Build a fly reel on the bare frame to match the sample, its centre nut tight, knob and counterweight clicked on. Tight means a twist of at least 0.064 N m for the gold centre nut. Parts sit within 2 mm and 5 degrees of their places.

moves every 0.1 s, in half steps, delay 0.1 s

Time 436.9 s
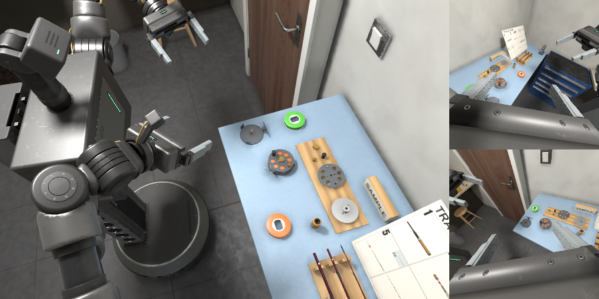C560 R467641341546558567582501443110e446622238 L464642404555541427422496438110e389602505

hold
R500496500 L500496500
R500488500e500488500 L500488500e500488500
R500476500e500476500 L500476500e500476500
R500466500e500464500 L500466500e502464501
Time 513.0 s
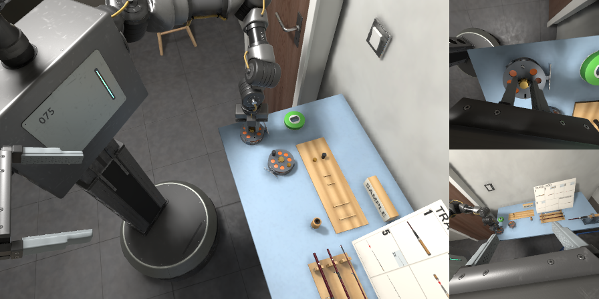C560 R444594287577558527532501405110e366575216 L504741405500600500600500495027e507646460

hold
L500500500500500500473
hold
hold
hold
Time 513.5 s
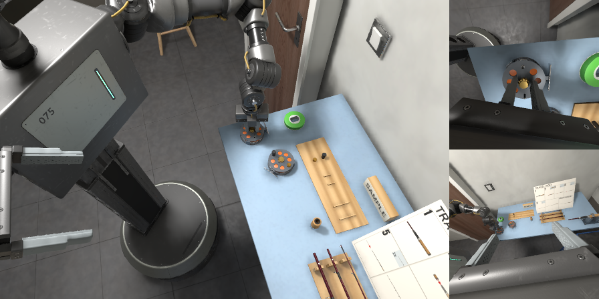C560 R444594287577558527532501405110e366575216 L504741405500600500600500496024e507646460

hold
hold
L498500499500502500500
L498502499500506500500
L499504502500514500500e503496500
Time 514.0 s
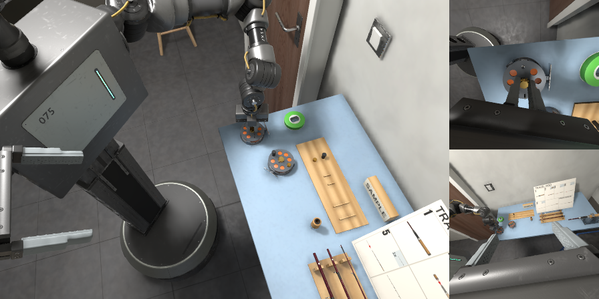C560 R444594287577558527532501405110e366575216 L504741405500600500600500495017e507646460

L499506502500528500500
L499506502500546500500
L500506500500576500500
L499506502500602500500
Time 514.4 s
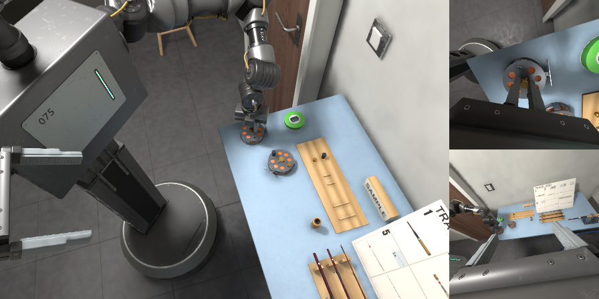C560 R444594287577558527532501405110e366575216 L504741405500600500595500470017e507646460

L499506502500614500500
L499506502500616500500e505490496
L499506502500618500500
L499506502500618500500
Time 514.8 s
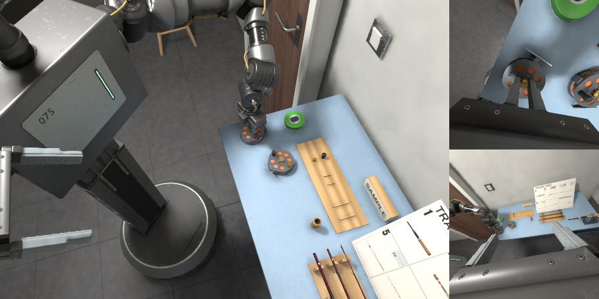C560 R444594287577558527532501405110e366575216 L504741405500600500545500411017e508645459

L499506502500620500500
L499506502500618500500
L499506502502618501500
L499506502502620501500
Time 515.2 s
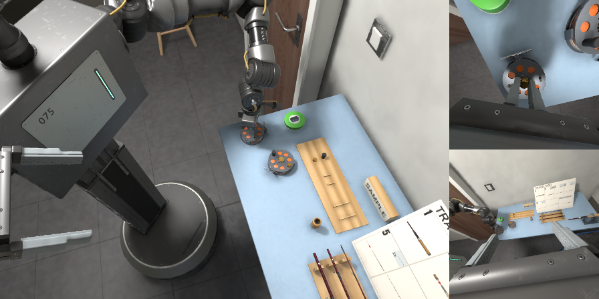C560 R444594287577558527532501405110e366575216 L504741404500600500464500407017e508643459

L499506502500618500500e504494495
L499508502500618500500
L499508502500618500500
L499508502502618501500
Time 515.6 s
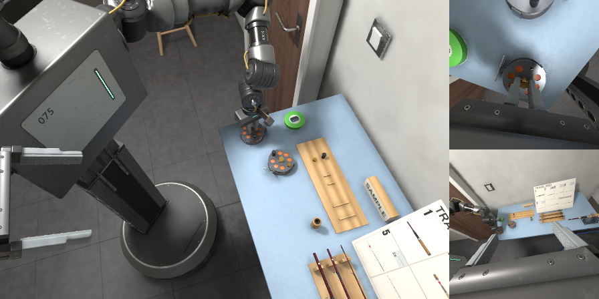C560 R444594287577558527532501405110e366575216 L504741404500600500406500465017e509642458

L499508502502616501500
L499508502500616500500e504496495
L499508502500598500500e504494498
L499508502500580500500e504496495
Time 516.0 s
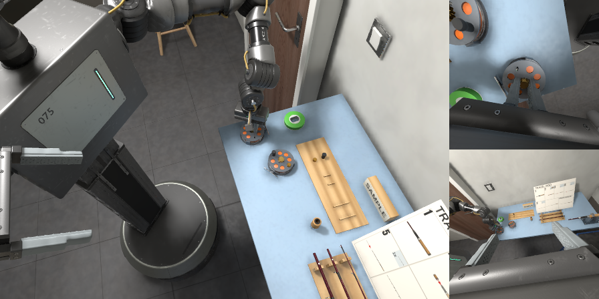C560 R444594287577558527532501405110e366575216 L504741404500600500410501543017e510641458

L499506502502566501500
L499506502502552501500
L500506503500532500500
hold
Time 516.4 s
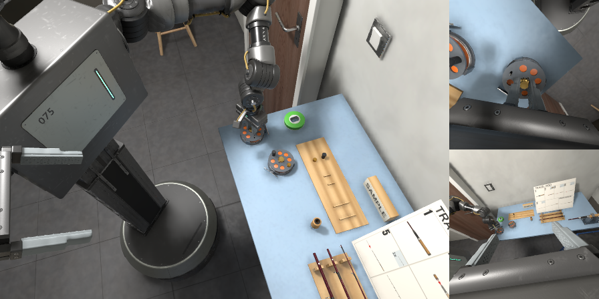C560 R444594287577558527532501405110e366575216 L504741404500600500435500576017e510640457

L500506503500504500500
hold
L500506500500502500520
L500504500
L500502500
hold
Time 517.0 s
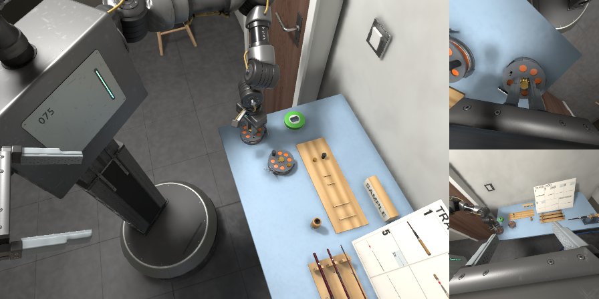C560 R444594287577558527532501405110e366575216 L504741405500600500438500578017e510640457

L503498500499500502500
L508480496498496503500
L519460491493492503500
L538458481488484503500
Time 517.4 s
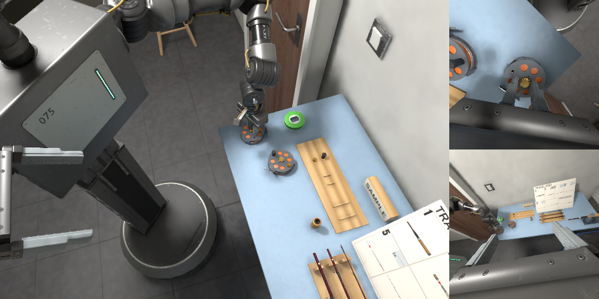C560 R444594287577558527532501405110e366575216 L505738404499600499436500577032e510639458

L554472473483474507500
L565482468479470509500
L568488468479468509500
L571492467479468509500
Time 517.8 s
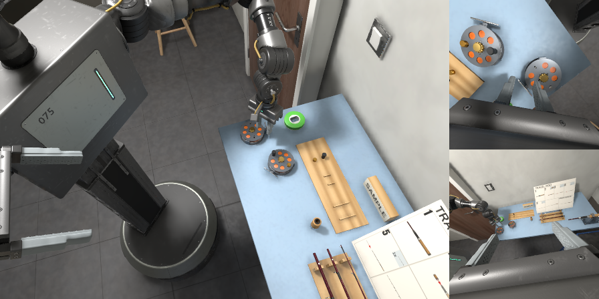C560 R444594287577558527532501405110e366575216 L516733399496599485423506564037e509635461

L568494468479470509500
L569492466477468508500
L568492468477468508500
L568494468477470508500
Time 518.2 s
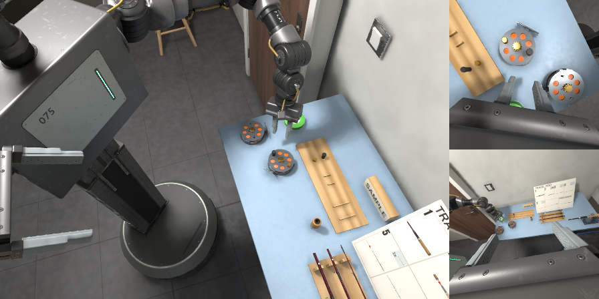C560 R444594287577558527532501405110e366575216 L531731392494595469410509543037e509636461

L568494468479470509500
L569494469479468509500
L571494467477468508500
L569496469478468506500
